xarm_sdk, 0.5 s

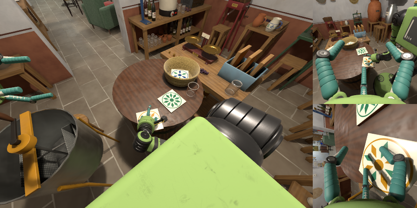R 366 -194 40, 62 -56 -55, -79 -43 -45, 86. L 448 79 403, -29 -95 -9, -88 22 42, 102. Camera 105 -42 597, 44 -34 -83, -61 -79 0
right.set_servo_cartesian([366.5, -193.8, 39.8, -141.0, -44.9, -91.3])
right.set_gripper_position(718)
left.set_servo_cartesian([447.7, 78.6, 403.4, 102.8, -64.8, -28.3])
left.set_gripper_position(850)

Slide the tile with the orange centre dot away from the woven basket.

right.set_servo_cartesian([325.4, -208.5, 32.7, -144.2, -45.6, -93.6])
right.set_gripper_position(714)
left.set_servo_cartesian([448.0, 77.7, 403.3, 103.0, -64.7, -28.4])
